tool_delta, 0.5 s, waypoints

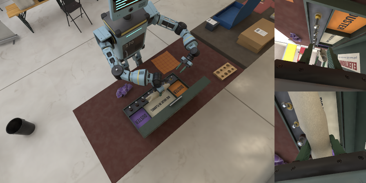R 94 1047 507, 8 99 -10, 60 -13 -79, 51. L 313 1063 750, -63 61 -48, 61 0 -80, 40. Base. Camera 2036, -8 89 45, 100 9 0

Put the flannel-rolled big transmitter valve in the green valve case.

R500500499500500500495 L500500500 B509500501
